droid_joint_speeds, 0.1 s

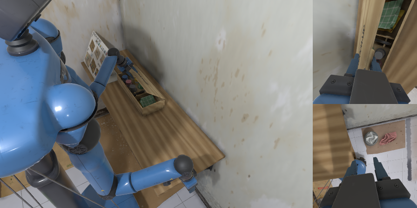R joints 22 -3 118 4 -104 -22, 413 -351 935, 20 0 -98, 1 -100 0, 50. L joints 37 15 102 18 -92 -122, 529 462 1011, 52 0 -85, -85 0 -52, 36. Torso joints 756. Base. Camera 78 -659 1900, 35 62 -71, 87 -50 -1

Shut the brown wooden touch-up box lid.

[0.00, 0.00, 0.00, 0.00, 0.00, 0.00, 0.47, 0.22, -0.44, -0.04, 0.27, 0.58, -0.37, 0.62, 0.000, 0.000, 0.000, 0.00]
